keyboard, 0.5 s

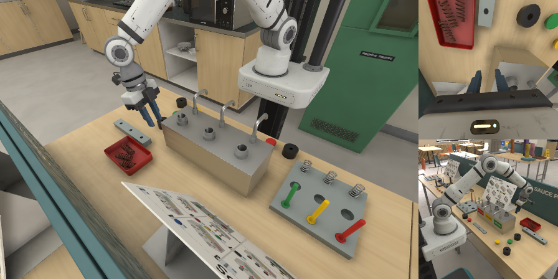R -194 393 503, 22 97 -7, 43 -3 90, 30. Base. Camera 556, -1 70 72, 100 2 0

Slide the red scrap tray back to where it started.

> a42 f41 s15 i4 e9 j8
